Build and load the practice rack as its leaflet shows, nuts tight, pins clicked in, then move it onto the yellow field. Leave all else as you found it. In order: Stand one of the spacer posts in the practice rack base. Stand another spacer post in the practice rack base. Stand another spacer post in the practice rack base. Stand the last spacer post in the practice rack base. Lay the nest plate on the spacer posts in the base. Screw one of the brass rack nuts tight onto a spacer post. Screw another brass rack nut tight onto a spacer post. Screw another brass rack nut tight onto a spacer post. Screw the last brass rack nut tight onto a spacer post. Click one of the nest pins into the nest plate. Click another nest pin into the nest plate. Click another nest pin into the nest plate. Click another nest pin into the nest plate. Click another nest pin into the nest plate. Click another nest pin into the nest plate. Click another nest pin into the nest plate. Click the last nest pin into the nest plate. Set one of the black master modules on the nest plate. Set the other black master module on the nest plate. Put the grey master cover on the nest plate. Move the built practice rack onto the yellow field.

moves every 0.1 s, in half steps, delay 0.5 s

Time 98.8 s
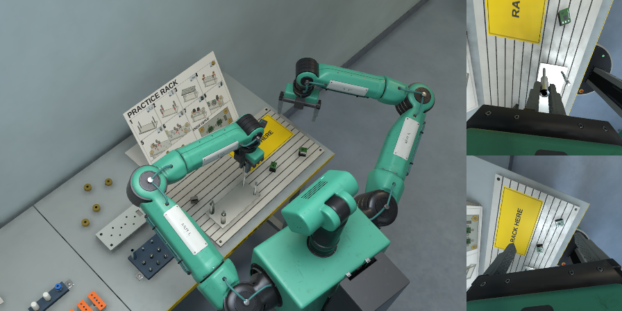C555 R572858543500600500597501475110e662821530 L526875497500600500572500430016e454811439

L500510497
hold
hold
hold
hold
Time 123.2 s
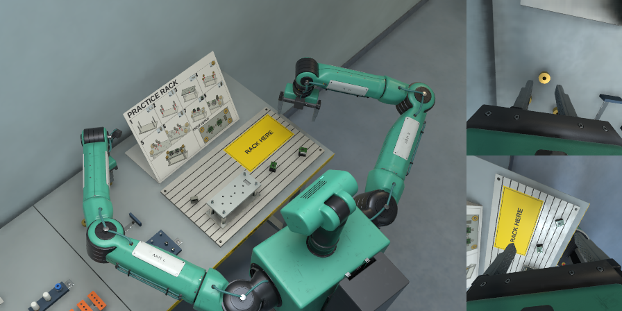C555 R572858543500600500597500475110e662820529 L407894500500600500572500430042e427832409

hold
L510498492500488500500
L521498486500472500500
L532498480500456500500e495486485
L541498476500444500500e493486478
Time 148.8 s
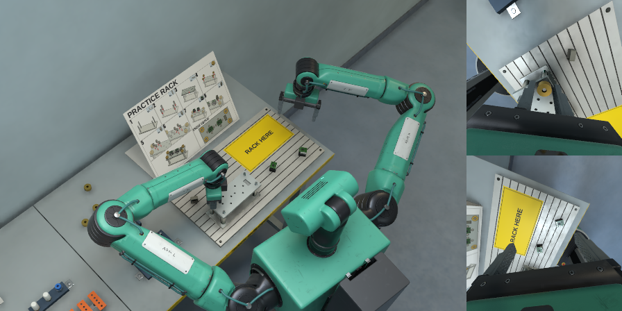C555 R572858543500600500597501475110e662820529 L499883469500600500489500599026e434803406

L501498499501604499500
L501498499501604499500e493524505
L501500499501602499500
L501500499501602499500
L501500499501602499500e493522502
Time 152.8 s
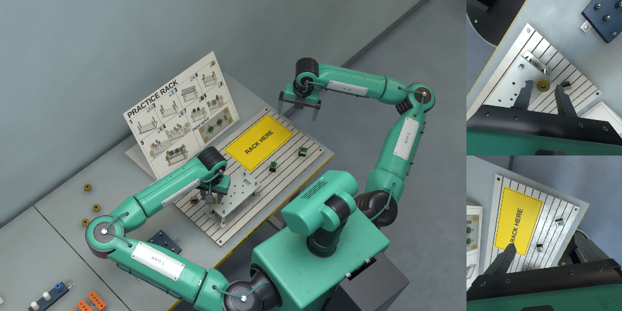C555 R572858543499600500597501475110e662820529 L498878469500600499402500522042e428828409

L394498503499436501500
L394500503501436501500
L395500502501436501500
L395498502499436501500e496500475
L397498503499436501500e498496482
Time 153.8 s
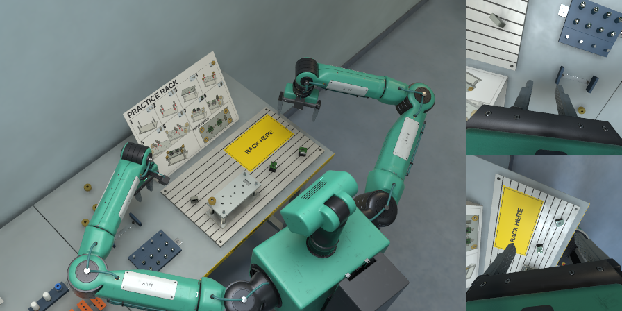C555 R572858543500600500597500475110e662820529 L441875472501600500443500418042e420829382

L414528502499446501500
L432554503500458503500
L462568500500476503500
L489570501501492501500e499524504
L501562499e499518504
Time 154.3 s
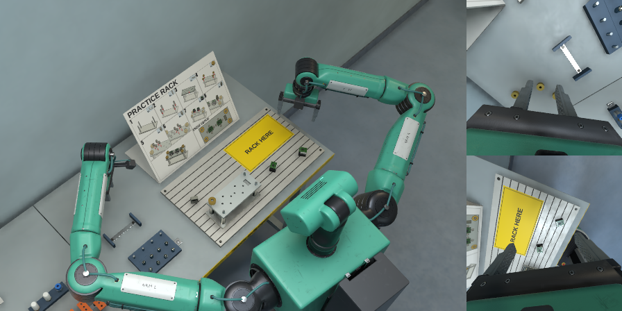C555 R572858543500600500597500475110e662820529 L412875473501600500501500400042e419830380

L504548498
L503526500
hold
L501498499
hold
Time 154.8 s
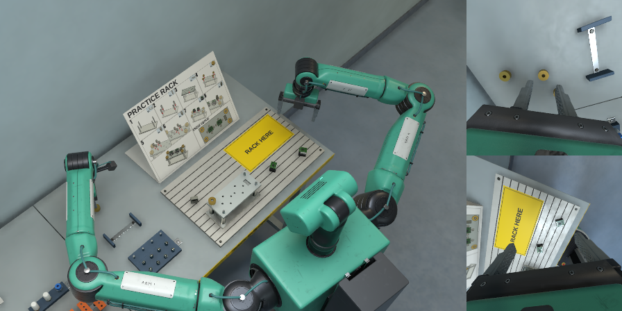C555 R572858543500600500597500475110e662820529 L399891474500600500527500404042e419835382

L501502499
L503516500
L504530501
L504534501
L503532500
L501520499
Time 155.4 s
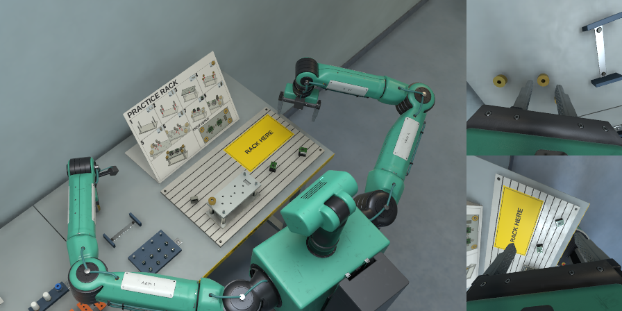C555 R572858543500600500597500475110e662820529 L400896474500600500527500404042e419837382

hold
hold
hold
hold
L501498499500500500460
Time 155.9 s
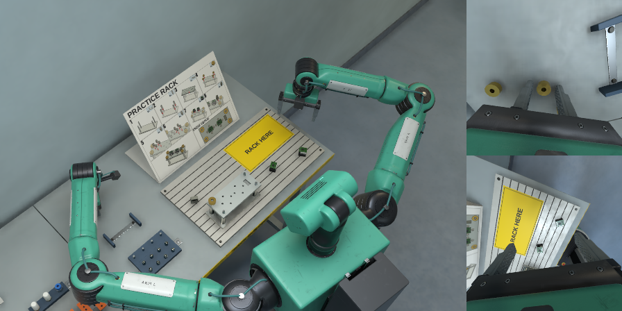C555 R572858543500600500597500475110e662820529 L400905474500600500527500404042e419841383

L501498499500500500460
L501498499500500500461
hold
L501486499
L501462499
L501432499
L501408499
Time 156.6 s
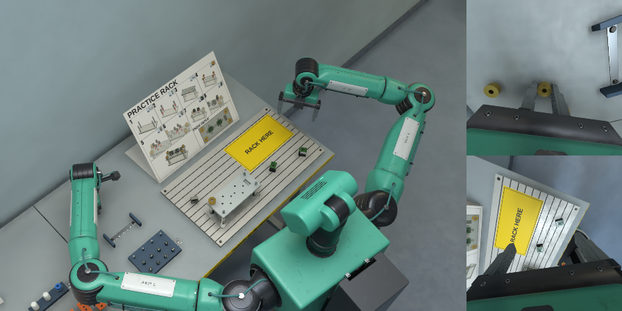C555 R572858543500600500597500475110e662820529 L400905474500600500527500404025e419841383

L503392500
L507388501500498500500
L530404503500492500500e506460511
L564432504500482500500e505468510
L591460507499474501500e505476507
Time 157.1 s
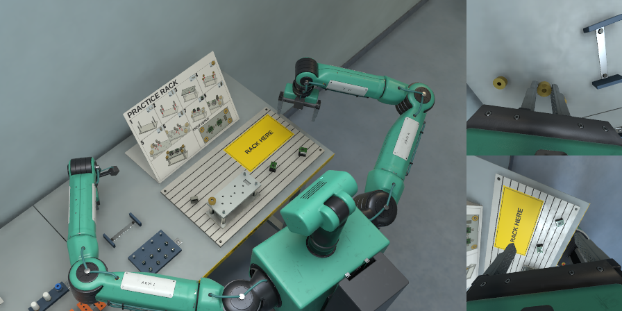C555 R572858543500600500597500475110e662820529 L400895474500600500527500404025e419838382

L605482509500470500500
L609494511499468499500
L611500509500468497500
L612500511501468499500
L612498511500468500500e509488532
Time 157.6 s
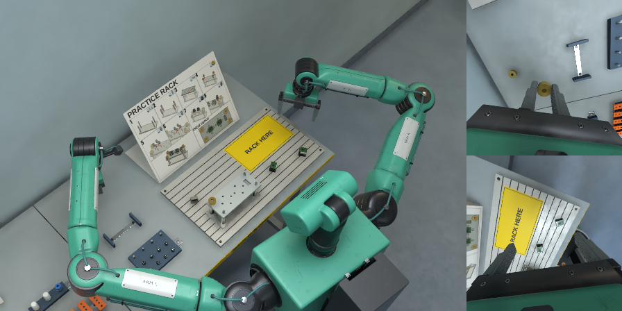C555 R572858543500600500597500475110e662820529 L409871475500600500536501407025e420828383

L611498509500468500500e512482538
L611498509500468500500e513484542
L609498511501468499500e516482547
L609498511500466497500e519482553
L611498509499466499500
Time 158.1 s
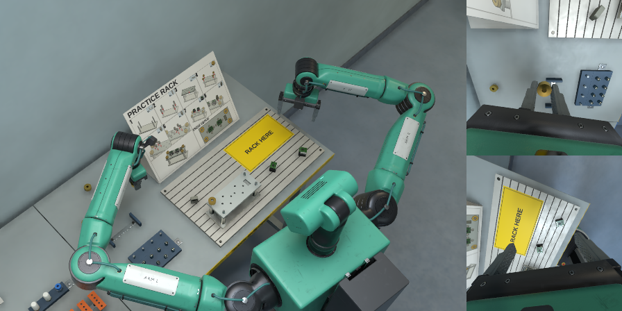C555 R572858543500600500597500475110e662820529 L439870478499600500562501422025e421825386

L611496509500468500500
L609496511500468500500
L609498508501468499500
L609498508501468499500
L609498508500468500500e548472569
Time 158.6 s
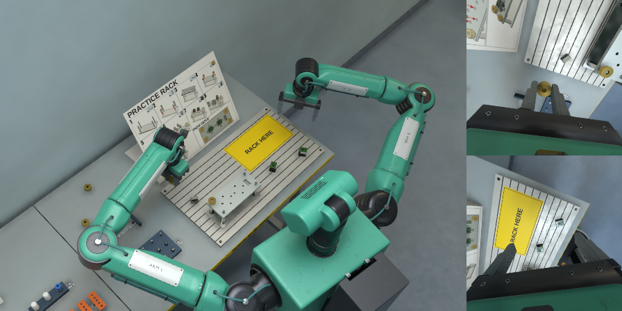C555 R572858543500600500597500475110e662820529 L469870481500600500583500445025e425820397

L609498511500468500500
L609498511501468499500
L609498508501468499500
L607496508500468500500
L592500506500472500500
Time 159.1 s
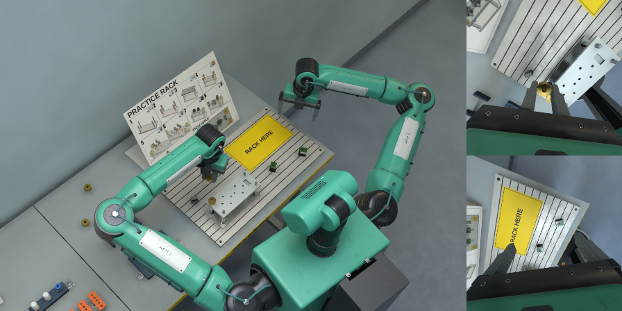C555 R572858543500600500597500475110e662820529 L499870484500600500596500472025e434814415

L567510504501480499500
L537512501501488499500
hold
hold
hold
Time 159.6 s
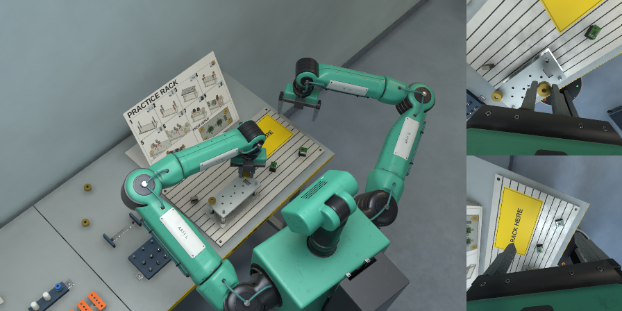C555 R572858543500600500597500475110e662820529 L529870488499600500600501502025e451807434

L501498496
L501506496
L500518494
L500528494
L498530496
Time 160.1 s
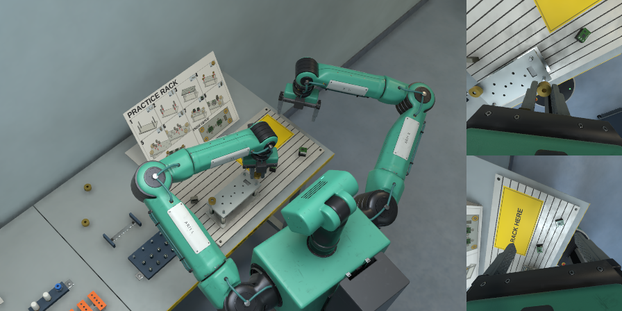C555 R572858543500600500597500475110e662820530 L536872488500600500600500510025e457806439

L500526497
L500518497
L500514497
L500518497
L500520494
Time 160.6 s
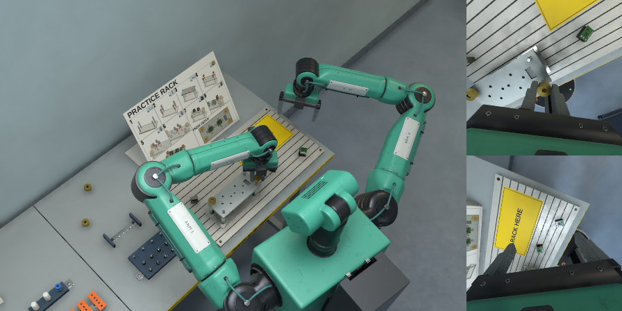C555 R572858543500600500597501475110e662820529 L536877488500600500600500509025e457808440

L500516494
hold
hold
hold
L501498499500544500500e500506503
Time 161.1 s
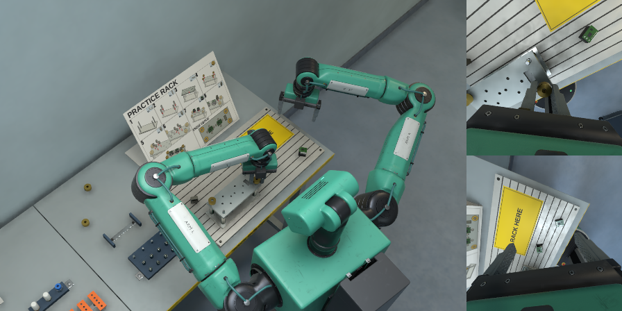C555 R572858543499600500597501475110e662820530 L536881488499600500600501509026e457810441

L501498499500588500500
L501498499501604499500
L501498499500606497500
L501498499499606499500
L501500499500606500500
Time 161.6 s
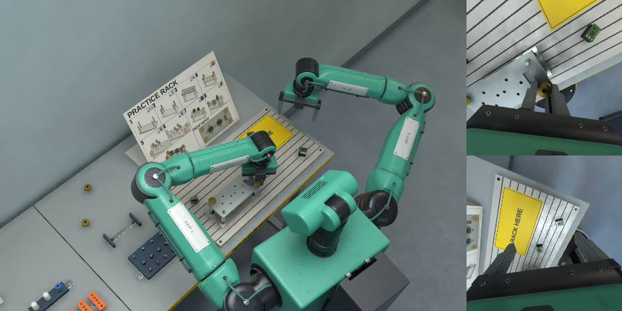C555 R572858543500600500597501475110e662820530 L536882488499600500600501505025e457811441

L501500499501606499500
L501500499501606499500e494522503
L501500499501606499500
L501500499501606499500
L501500499500606500500
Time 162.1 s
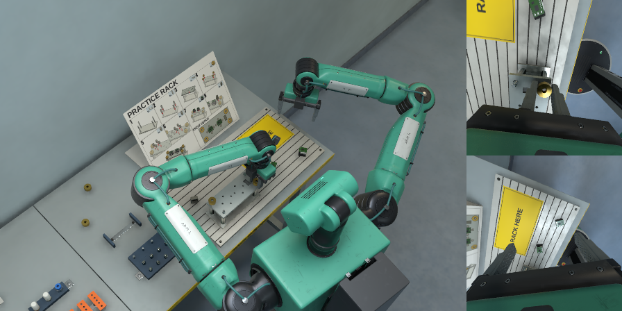C555 R572858543500600500597501475110e662820529 L536882488500600499560500420025e455818443

L501500499500606500500
L501500499501608499500
L501500499501606499500
L501500499501606499500e500516503
L501500499501606499500
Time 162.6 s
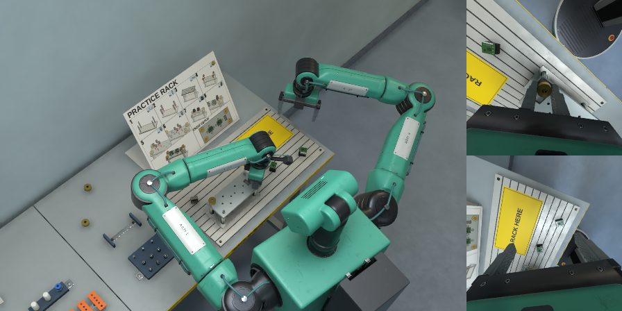C555 R572858543500600500597501475110e662820530 L536882487500600500466500406025e454824443

L501500499501606499500
L501500499500606500500
L501500499500606500500
L501500499501600499500
L501500499501562499500
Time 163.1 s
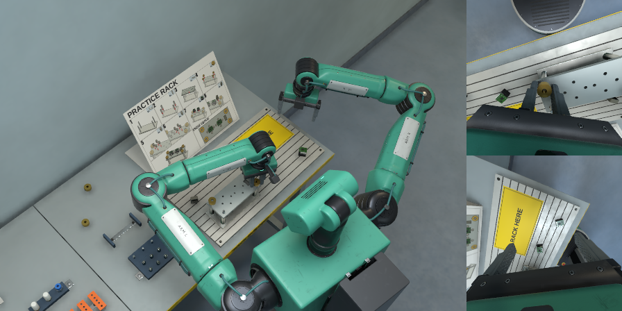C555 R572858543500600500597501475110e662820529 L536882487500600500402500478025e454829444

L501500499501522499500
hold
hold
L500498497500500500500
hold
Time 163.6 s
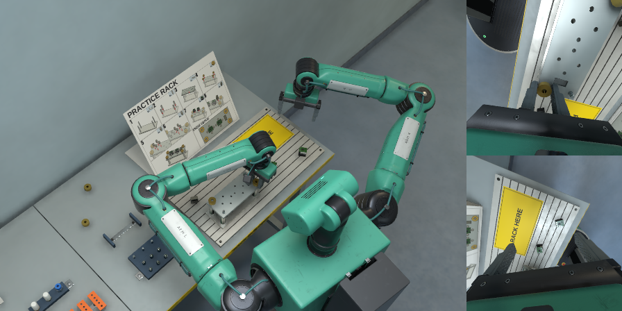C555 R572858543499600500597501475110e662820529 L536882487500600500425500566025e454833445

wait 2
L500498497500492500514
L501500499500478500509
L501500499500444500500
L500498497500410500500
L498498496500396500500
L498498496500392500500
L500498497500392500500
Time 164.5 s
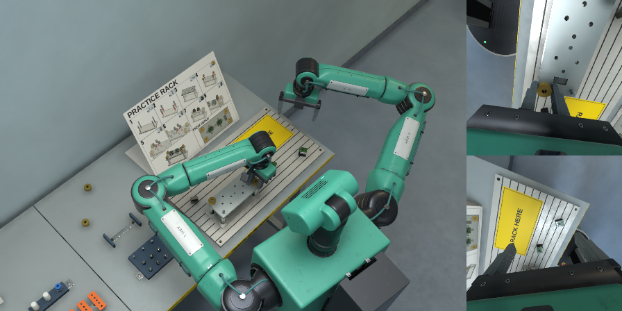C555 R572858543500600500597501475110e662820530 L536882487499600500426500567031e454834445

L499498499500392500500e498482496
L499498499501392501500
L500498497501392501500
L501498496500392500500
L500498497500392500500
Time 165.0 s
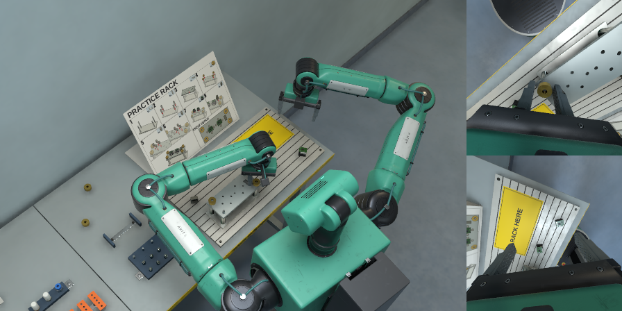C555 R572858543500600500597501475110e662820530 L536882487500600499400500494034e454832445

L499498499500392500500
L500498497500392500500e503478497
L500498497500392500500
L500498497500392500500
L500498497501392501500
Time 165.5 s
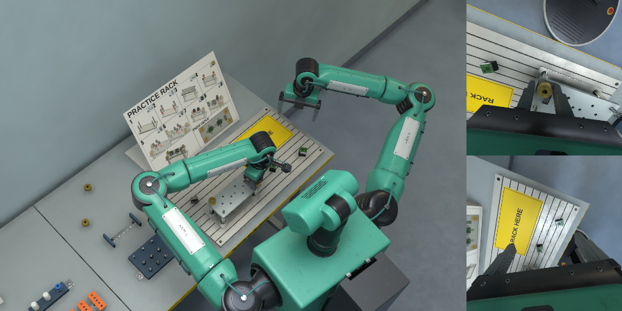C555 R572858543500600500597501475110e662820530 L536882487500600500453500412034e454827444

L500498497501392501500
L500498497500390500500e507474495
L500498497500390500500
L500498497500392500500
L500498497500392500500
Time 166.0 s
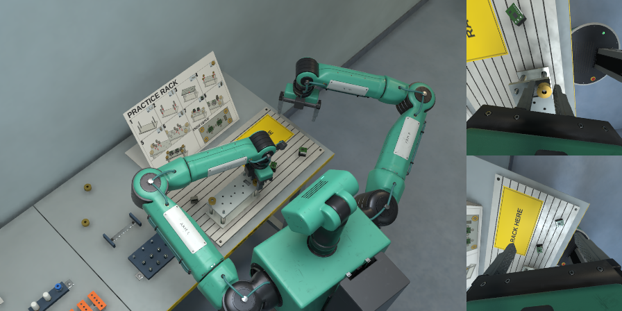C555 R572858543500600500597501475110e662820530 L536882487500600500551500414034e454821443

L500498497500392500500
L500498497500392500500
L500498497500392500500e513466495
L500498497500392500500
L500498497499392501500
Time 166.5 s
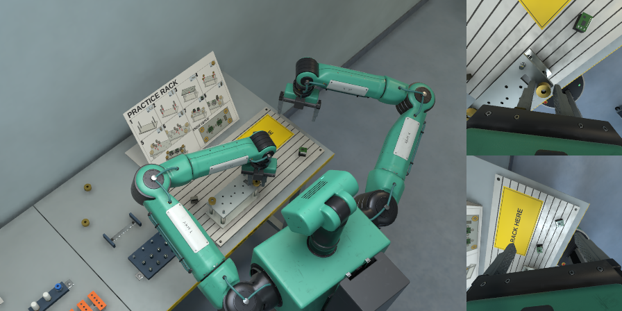C555 R572858543499600500597501475110e662820530 L536882487500600500600500500034e456814442

L500498497499400501500
L500496497500436500500
L500498497500476500466
L500498497500502500500
L499498499501520499500
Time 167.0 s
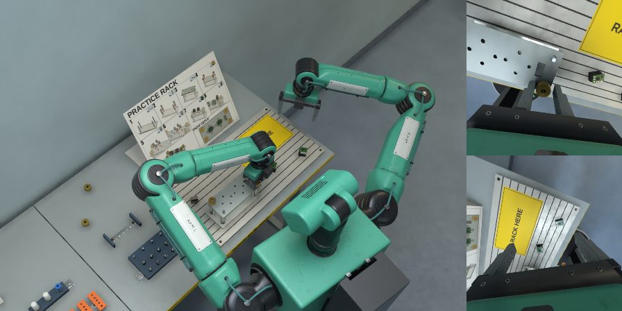C555 R572858543500600500597501475110e662820530 L536882487500600500552500585034e459805440

L499498499501556499500
L499500499500592500500
L499500499501608501500
L500500500501610499500
L500500500501610499500
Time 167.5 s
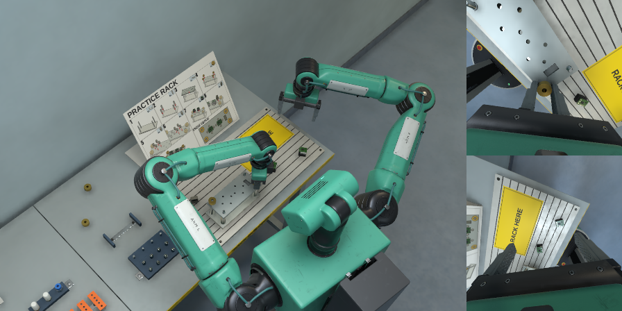C555 R572858543500600500597501475110e662820530 L536882487500600499507501600025e461801440

L500500500501608499500
L500500500501608499500e490530505
L501500501501610499500
L501500501501610499500
L501500501503610497500
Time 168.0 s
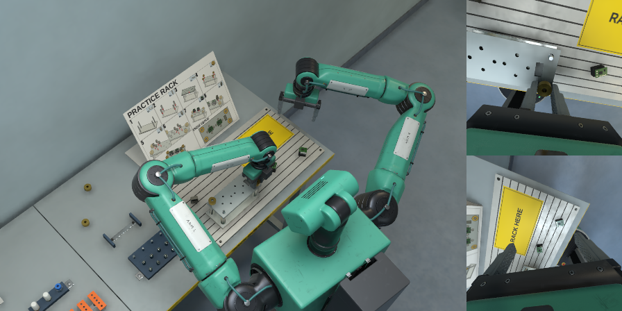C555 R572858543499600500597501475110e662820530 L536882487499600499576501565025e458809441

L503500500500610497500
L503500500500610497500e496524504
L503500500500610497500
L503500500501610499500
L503500497501610499500
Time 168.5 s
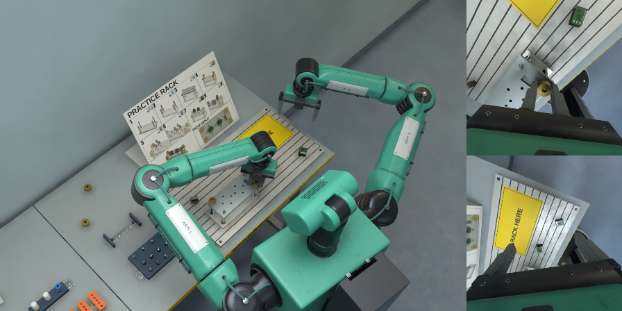C555 R572858543500600500597501475110e662820530 L536882487499600499595501468025e456817443

L503500497500610497500
L503500497500608497500
L503500497500610497500
L503500497500610500500e502516504
L503500497500610500500
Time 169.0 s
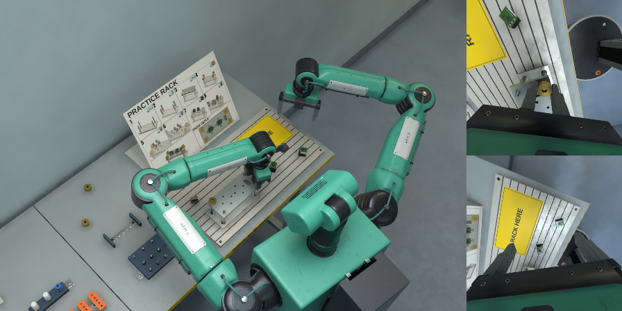C555 R572858543500600500597501475110e662820530 L536882487499600500521500402025e454823443

L501500496500610497500
L501500496500610497500
L501500496500610500500
L500500494500610500500
L500500494499608499500
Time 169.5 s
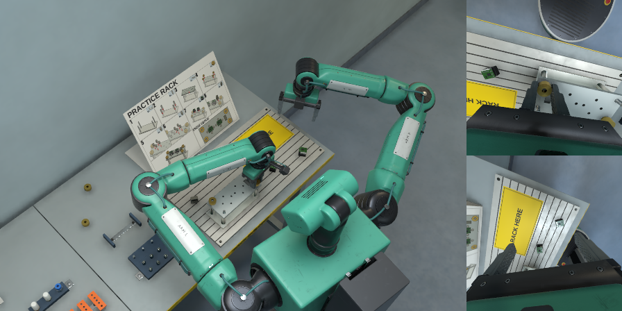C555 R572858543500600500597501475110e662820529 L536882488499600500427500431025e454828444

L500500494500602500500e503510503
L500500494500564500500
hold
hold
L498500496500500500500
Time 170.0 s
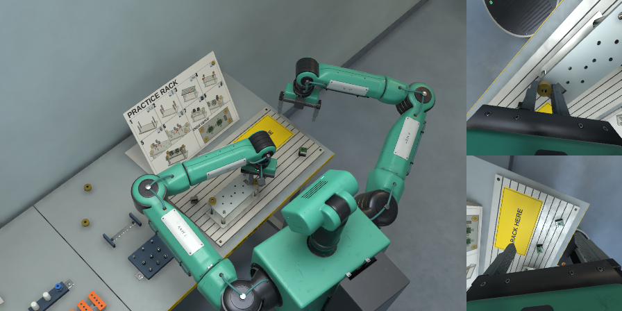C555 R572858543499600500597501475110e662820530 L536882488500600500404500528025e454833445

hold
L498500496500498500515
L498500496500492500510
L498500496500478500500
L500500497500444500500
L500498497500410500500
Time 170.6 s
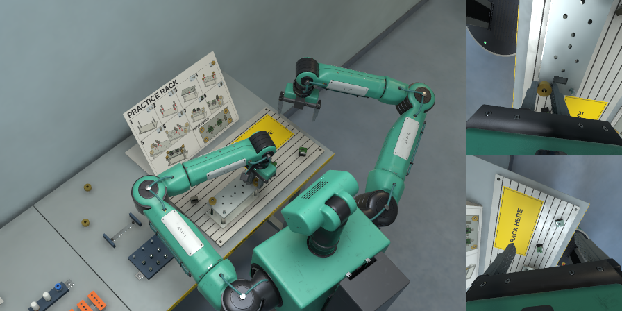C555 R572858543499600500597501475110e662820530 L536882488500600500428500570025e454834445

L500498497500394500500
L500498497500392500500
L500498497500392500500
L500498497500392500500e500480497
L500498497500392500500
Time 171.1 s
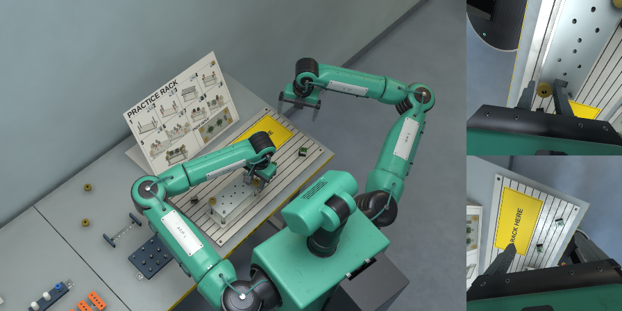C555 R572858543500600500597500475110e662821530 L536883488500600500415500553035e454834445

L500498497500390500500
L500498497500392500500
L499498499500392500500
L500498497500392500500
L500498497500392500500
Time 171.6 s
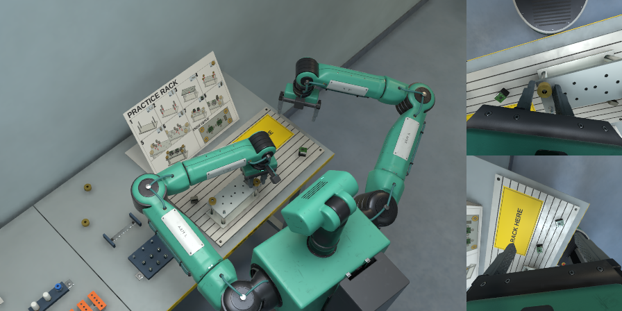C555 R572858543500600500597500475110e662820530 L536883488500600500410500456035e454830444

L500498497500392500500e503478497
L500498497500392500500
L500498497500392500500
L500498497500392500500
L500498497500392500500
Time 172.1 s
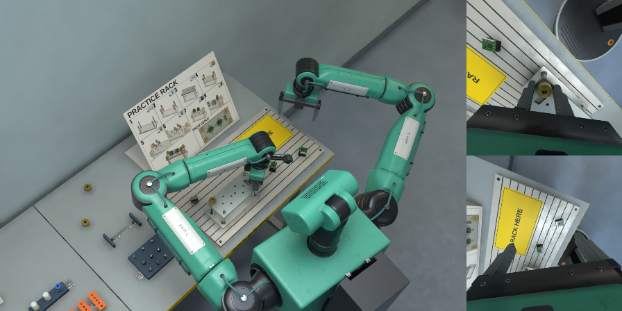C555 R572858543500600500597500475110e662820530 L536883488500600500491500400035e454826444

L500498497499392501500e508470497
L500498497499392501500
L500498497501392501500
L500498497501392501500
L500498497500392500500
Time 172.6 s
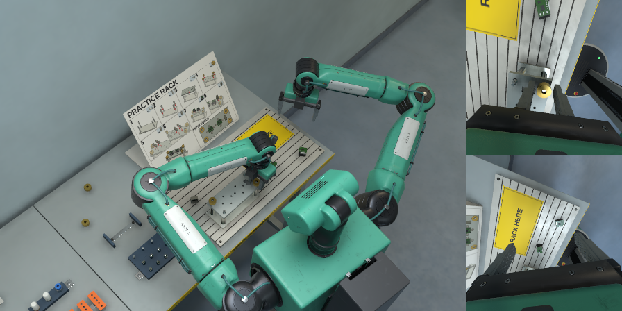C555 R572858543500600500597501475110e662820530 L536883488500600500580500441035e455820443

L500498497500392500500
L500498497500392500500
L500498497500392500500e514466494
L500498497500400500500
L500498497500436500500
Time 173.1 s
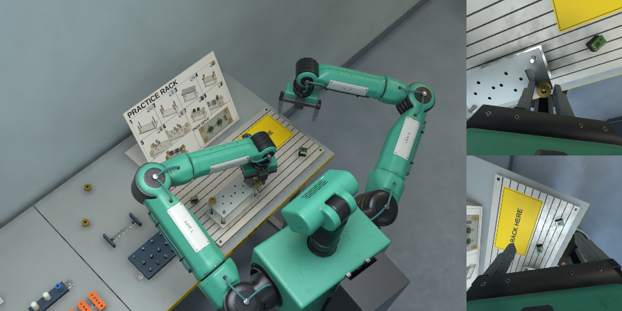C555 R572858543500600500597501475110e662820530 L536883488500600500592500538035e457812442

L498498496500476500465
L497498497500502500500
L499498499500520500500
L499498499500556500500
L499498499500590500500
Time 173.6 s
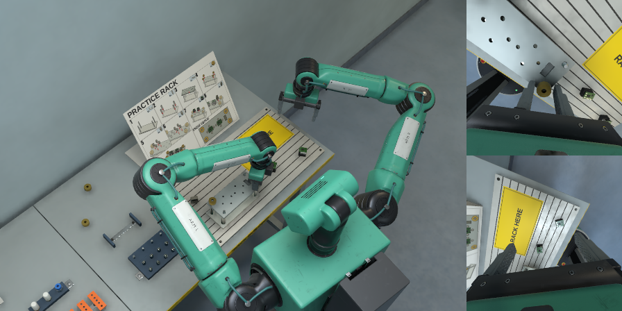C555 R572858543500600500597500475110e662820530 L536883488500600500517500598035e460803440

L499498499500606500500
L499498499501610499500
L499498499501610499500
L499498499501610499500
L501498499501610499500e495526506
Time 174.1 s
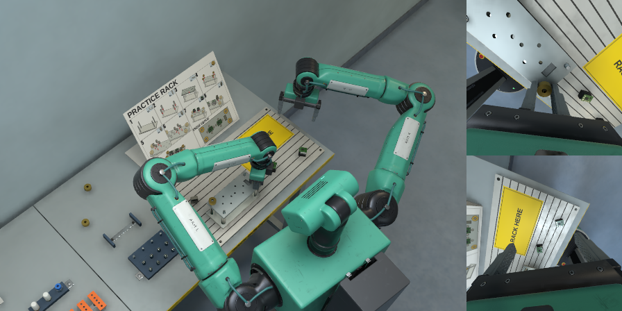C555 R572858543499600500597501475110e662820530 L536883487500600500527500596025e460804440

L501498499501608499500
L501498499501608499500
L501498499501610499500
L501498499501608499500
L503500497501608499500
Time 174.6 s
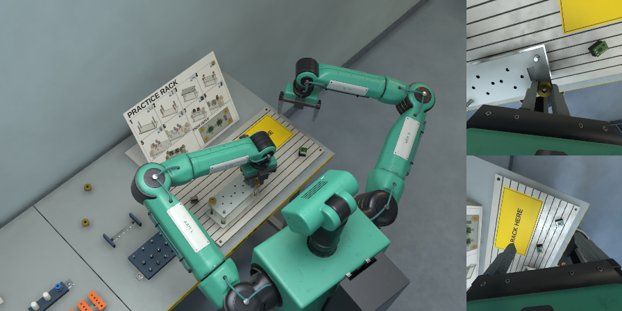C555 R572858543500600500597501475110e662820530 L536883487500600500596500528025e456814442

L503500497501608499500
L503500497500608497500e497520503
L503500497500610497500
L501500496500610497500
L501500496500610500500
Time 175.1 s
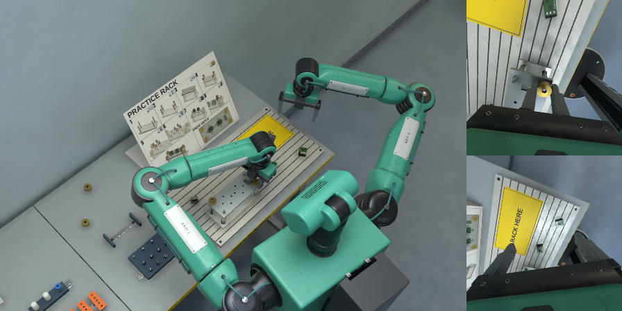C555 R572858543500600500597501475110e662820530 L536883488499600500573500432025e455820443

L501500496500608500500
L501500496499608499500
L501500496499608499500
L501500496500608500500
L501500496500610500500e500514503
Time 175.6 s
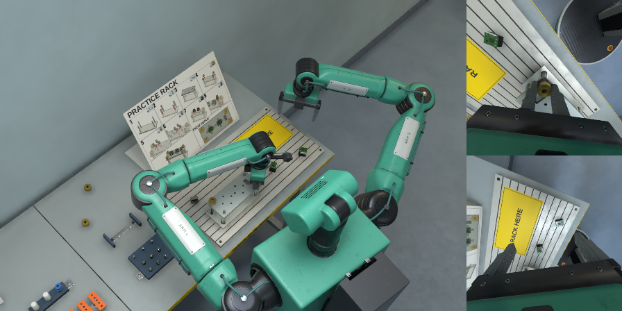C555 R572858543500600500597501475110e662820529 L536883488500600500479500402025e454826444

L501500496499610499500
L501500496499610499500
L501500496501608499500
L500500494501602499500
L500500494499564499500
